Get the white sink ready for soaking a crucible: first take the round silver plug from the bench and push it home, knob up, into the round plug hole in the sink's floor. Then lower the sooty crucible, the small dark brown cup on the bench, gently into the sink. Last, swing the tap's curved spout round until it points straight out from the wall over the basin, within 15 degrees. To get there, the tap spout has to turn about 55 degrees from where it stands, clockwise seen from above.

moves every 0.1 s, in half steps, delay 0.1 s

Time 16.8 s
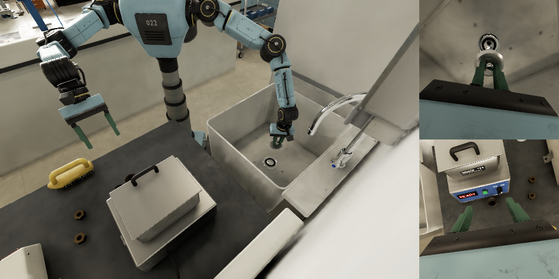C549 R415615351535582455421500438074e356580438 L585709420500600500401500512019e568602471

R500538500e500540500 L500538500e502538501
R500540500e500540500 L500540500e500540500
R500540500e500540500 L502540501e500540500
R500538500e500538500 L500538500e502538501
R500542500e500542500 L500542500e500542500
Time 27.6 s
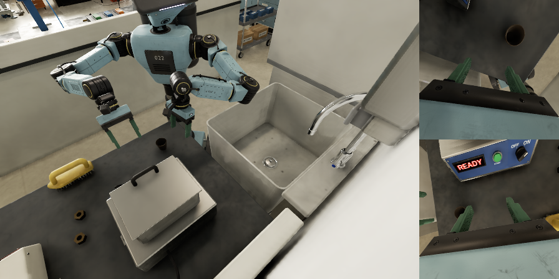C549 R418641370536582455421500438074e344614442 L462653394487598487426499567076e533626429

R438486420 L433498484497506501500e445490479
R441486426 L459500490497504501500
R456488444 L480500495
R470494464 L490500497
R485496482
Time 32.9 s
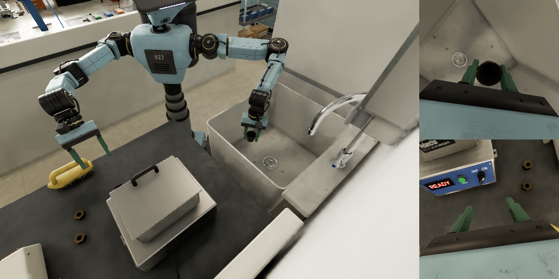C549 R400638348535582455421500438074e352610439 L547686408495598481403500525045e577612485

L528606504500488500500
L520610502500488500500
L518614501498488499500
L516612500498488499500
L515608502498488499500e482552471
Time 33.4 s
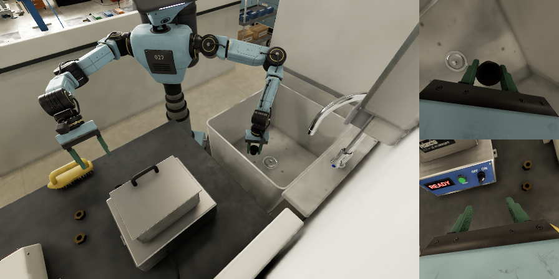C549 R400638348535582455421500438074e352610439 L554716409497598480401500514045e575622480

L514602504498490499500
L512592500497492501500
L505574503
L501550503
L499524502
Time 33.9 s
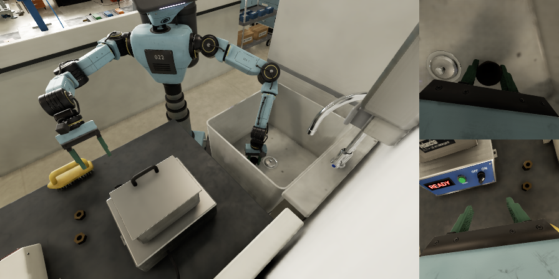C549 R400638348535582455421500438074e352610439 L557742410498598479400499506045e570636474

hold
L500500500
hold
hold
L500504500
L500508500
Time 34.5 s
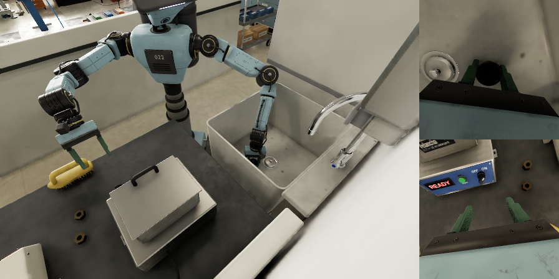C549 R400638348535582455421500438074e352610439 L557745410499598479400500506045e569638473

L500508500
L500508500
L500510500
L500510500
L500510500
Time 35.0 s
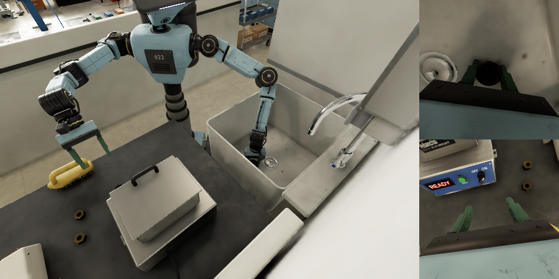C549 R400638348535582455421500438074e352610439 L557748410498598479400500506045e568640473

L500500500
hold
hold
hold
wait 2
L502500501500500500531
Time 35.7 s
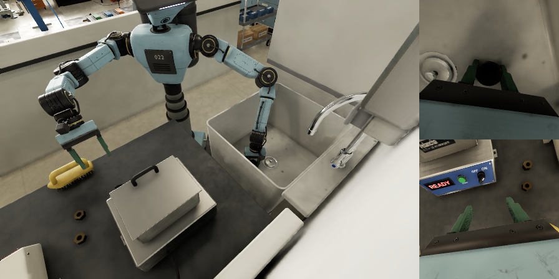C549 R400638348535582455421500438074e352610439 L557748410499598479400500506045e568640473

hold
hold
hold
hold
hold
L499496502
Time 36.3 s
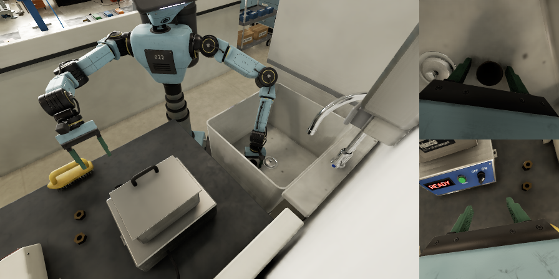C549 R400638348535582455421500438074e352610439 L557748410499598479400500506076e568640473

L500480504
L500458507
L501430510498498499500
L503408506498494496500
L507396492493488492500
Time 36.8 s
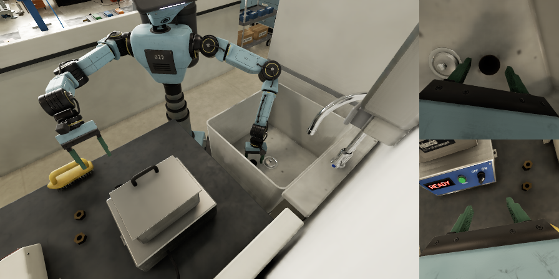C549 R400638348535582455421500438074e352610439 L558736412500598478400501504076e572633476

L510392476490484489490
L511390465486480487500
L511390460485478486500
L511390460485478486500
L512388459485478486500
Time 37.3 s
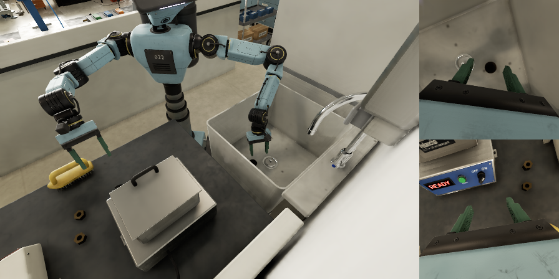C549 R400638348535582455421500438074e352610439 L560706404515594468402511487066e576619482

L511388460482480487500
L510390459482480487500
L511392460479480488500
L513394461479480488500
L512392463479480488500
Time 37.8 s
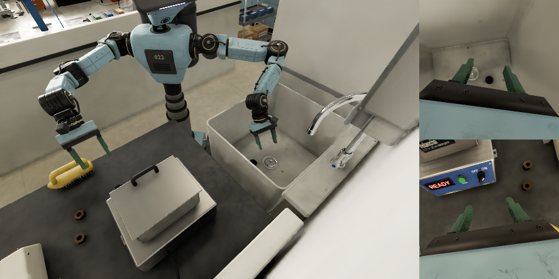C549 R400638348535582455421500438074e352610439 L563676393533584457408518465066e577614483

L510390462477480489500
L509392464474480489500
L511392465472480488500
L512390463470480487500
L513388461469482489500e489506463
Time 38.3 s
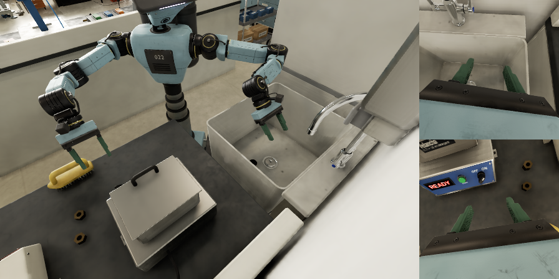C549 R400638348535582455421500438074e352610439 L567646384550568447419517444066e576615479

L512390463469482489500
L511394465468482488500
L510400467467484490500
L510408471470488492500
L508432479476492493500
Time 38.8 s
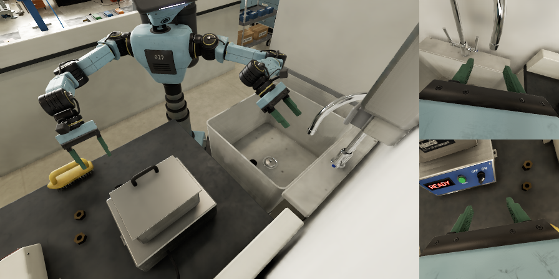C549 R400638348535582455421500438074e352610439 L570617374565546439430505429066e572617468

L506458485485494494500
L502480492
L501494498498500499500
L500500500
hold
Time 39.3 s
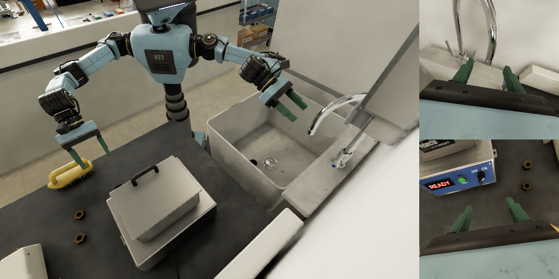C549 R400638348535582455421500438074e352610439 L571609372568538438433500426066e570617464

hold
L501502498
L509506492
L521510480
L534518466498498499500
L543522458
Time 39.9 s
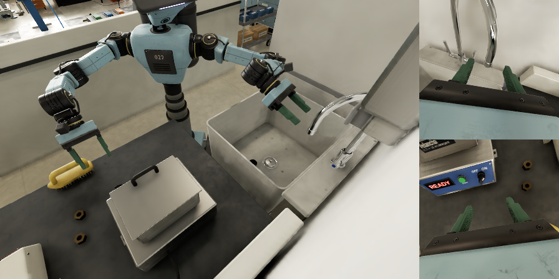C549 R400638348535582455421500438074e352610439 L574611369568538438433500426066e570618464

L548524456
L546522460e494500490
L534518469
L521512480
L509508492
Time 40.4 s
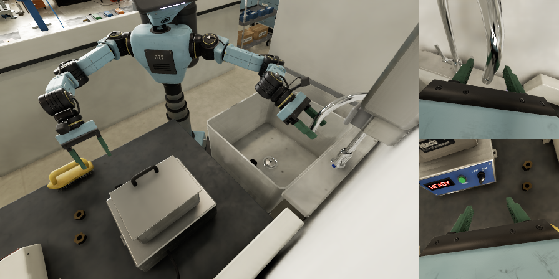C549 R400638348535582455421500438074e352610439 L585617358569538438433500425066e568619461

hold
hold
L500500500500500500460
L500500500500500500460
L500500500500500500460
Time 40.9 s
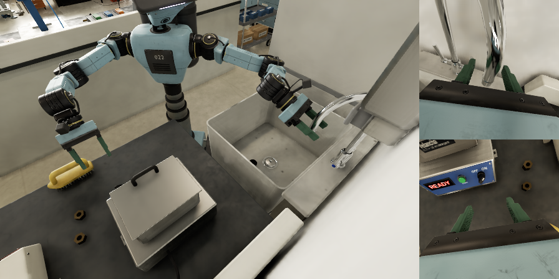C549 R400638348535582455421500438074e352610439 L586617358569537438433500426052e567620460

hold
hold
hold
hold
L501500510500506500500
L500500521500514500500
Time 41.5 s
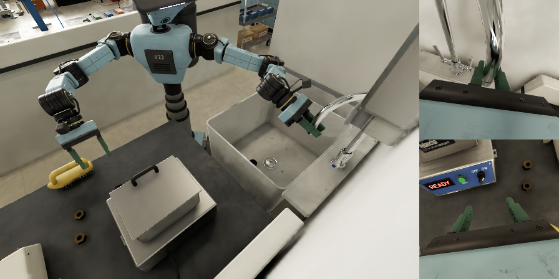C549 R400638348535582455421500438074e352610439 L585617358569537438433500426023e567620460

L500500535500524500500
L501500547500532500500
L506500554500536500500
L508502558500536500500
L512500558500538500500
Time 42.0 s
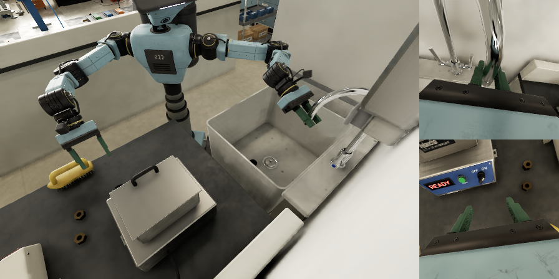C549 R400638348535582455421500438074e352610439 L585617369549537421415500447023e576612480

L516500556502538501506
L521500556502538501500
L524500554502536501500
L523500544500528500500
L520500530500520500500e489468531
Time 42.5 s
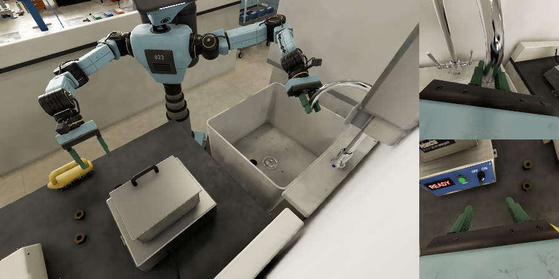C549 R400638348535582455421500438074e352610439 L589617384518538409402500480023e577594507

L519500523500516500500
L521500524500516500500
L528500528500520500500
L530502532500526500500
L526500527500526500500
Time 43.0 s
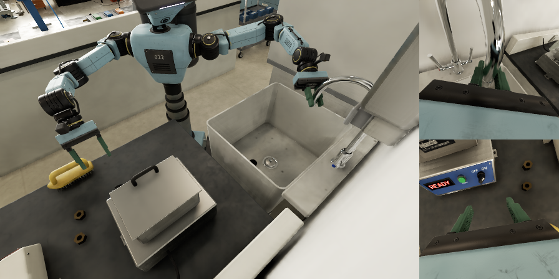C549 R400638348535582455421500438074e352610439 L594617392501538407400500499023e576596515

L518500517500520500500
L509498508500512500500
hold
hold
L499498497500500500527
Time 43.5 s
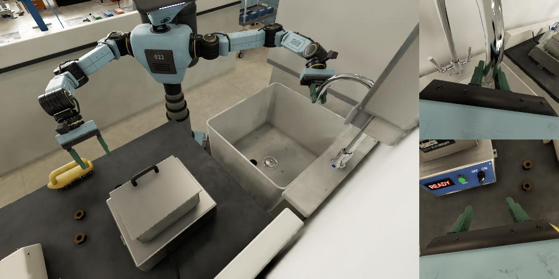C549 R400638348535582455421500438074e352610439 L598617395489538408401500512023e577605515

hold
hold
hold
L502500501500500500540
L501496510500500500540
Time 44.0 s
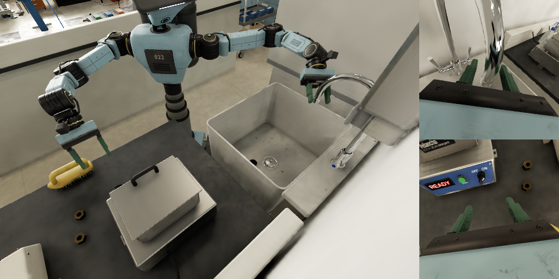C549 R400638348535582455421500438074e352610439 L598617395489538408401500512057e577605515

L503490527500500500540
L507480552499500502532
L510470575
L511462588500500500500
L508460590
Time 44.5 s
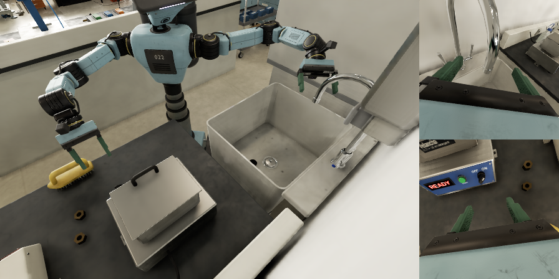C549 R400638348535582455421500438074e352610439 L599612408489537408401499512110e575605523

L507468576
L505480551
L504490525
L501496510
hold
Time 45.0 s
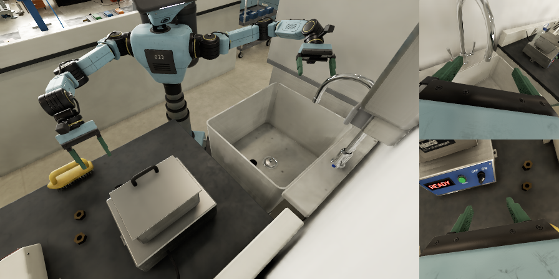C549 R400638348535582455421500438074e352610439 L601605423489537408401500512110e571606535

hold
hold
hold
hold
hold
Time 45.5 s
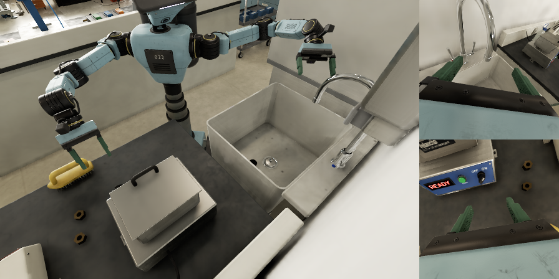C549 R400638348535582455421500438074e352610439 L601605423489537408401500512110e571606536

hold
hold
hold
hold
hold
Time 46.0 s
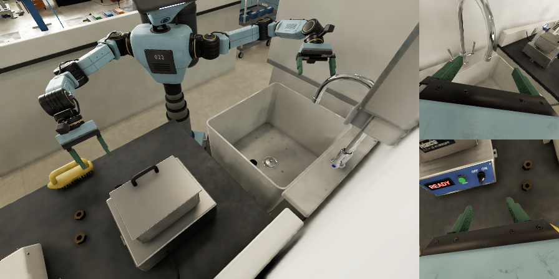C549 R400638348535582455421500438074e352610439 L601605423489537408401500512110e571606535

done
